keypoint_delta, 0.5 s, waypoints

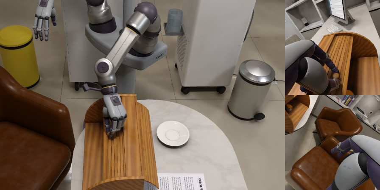R -375 930 1396, 0 100 0, -20 0 -98, 106, tips 16 -12 136, 28 115 137, 6 116 138, -18 116 134. L -61 1052 897, -11 96 -26, -58 15 80, 0, tips 16 -38 136, 23 -63 138, 5 -32 79, -11 -28 71. Camera 1228, 4 68 73, 100 -6 0

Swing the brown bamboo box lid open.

R500500500 L520496500486499505492499498t504485495i498516494m500500499r500500500
